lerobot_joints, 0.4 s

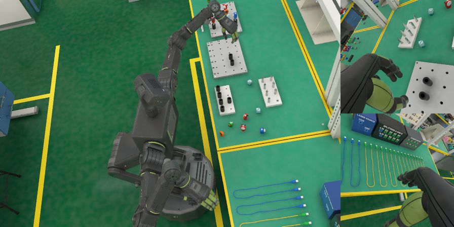R joints 143 81 -86 116 -88 115 -131, 317 -401 332, 0 0 -100, 94 -34 0, 96, tips 15 -12 123, 21 106 124, 4 106 125, -13 107 122, -28 104 102. L joints 8 90 21 62 108 -95 -53, 357 623 195, 0 0 -100, -86 51 0, 37, tips 15 -21 124, 24 -73 125, 7 -72 125, -10 -40 66, -22 -39 59. Torso joints 279. Camera 519 -871 1750, -24 51 -83, 97 15 -19
{"right_j1.pos": 143.1, "right_j2.pos": 81.3, "right_j3.pos": -85.5, "right_j4.pos": 115.8, "right_j5.pos": -88.1, "right_j6.pos": 115.1, "right_j7.pos": -131.1, "right_grip.pos": 100, "right_thumb_x.pos": 15.0, "right_thumb_y.pos": -12.0, "right_thumb_z.pos": 123.1, "right_index_x.pos": 21.1, "right_index_y.pos": 105.7, "right_index_z.pos": 124.2, "right_middle_x.pos": 4.0, "right_middle_y.pos": 106.2, "right_middle_z.pos": 125.3, "right_ring_x.pos": -12.5, "right_ring_y.pos": 106.7, "right_ring_z.pos": 121.6, "right_little_x.pos": -28.1, "right_little_y.pos": 104.4, "right_little_z.pos": 102.2, "left_j1.pos": 7.8, "left_j2.pos": 90.1, "left_j3.pos": 21.4, "left_j4.pos": 62.4, "left_j5.pos": 107.8, "left_j6.pos": -95.3, "left_j7.pos": -52.7, "left_grip.pos": 38, "left_thumb_x.pos": 14.8, "left_thumb_y.pos": -21.1, "left_thumb_z.pos": 124.2, "left_index_x.pos": 23.9, "left_index_y.pos": -72.8, "left_index_z.pos": 125.4, "left_middle_x.pos": 6.6, "left_middle_y.pos": -72.5, "left_middle_z.pos": 125.4, "left_ring_x.pos": -9.6, "left_ring_y.pos": -40.1, "left_ring_z.pos": 65.6, "left_little_x.pos": -21.7, "left_little_y.pos": -38.8, "left_little_z.pos": 59.4, "t1.pos": 279.5}

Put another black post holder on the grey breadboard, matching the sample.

{"right_j1.pos": 143.1, "right_j2.pos": 81.3, "right_j3.pos": -85.5, "right_j4.pos": 115.8, "right_j5.pos": -88.1, "right_j6.pos": 115.1, "right_j7.pos": -131.1, "right_grip.pos": 100, "right_thumb_x.pos": 14.9, "right_thumb_y.pos": -11.9, "right_thumb_z.pos": 123.1, "right_index_x.pos": 21.1, "right_index_y.pos": 105.6, "right_index_z.pos": 124.2, "right_middle_x.pos": 3.9, "right_middle_y.pos": 106.2, "right_middle_z.pos": 125.3, "right_ring_x.pos": -12.6, "right_ring_y.pos": 106.7, "right_ring_z.pos": 121.6, "right_little_x.pos": -28.2, "right_little_y.pos": 104.3, "right_little_z.pos": 102.2, "left_j1.pos": 8.2, "left_j2.pos": 89.3, "left_j3.pos": 21.4, "left_j4.pos": 67.0, "left_j5.pos": 107.4, "left_j6.pos": -94.0, "left_j7.pos": -49.4, "left_grip.pos": 38, "left_thumb_x.pos": 15.0, "left_thumb_y.pos": -20.5, "left_thumb_z.pos": 124.3, "left_index_x.pos": 24.0, "left_index_y.pos": -73.1, "left_index_z.pos": 125.4, "left_middle_x.pos": 6.6, "left_middle_y.pos": -73.2, "left_middle_z.pos": 125.4, "left_ring_x.pos": -9.6, "left_ring_y.pos": -40.1, "left_ring_z.pos": 65.8, "left_little_x.pos": -21.6, "left_little_y.pos": -38.8, "left_little_z.pos": 59.4, "t1.pos": 279.5}
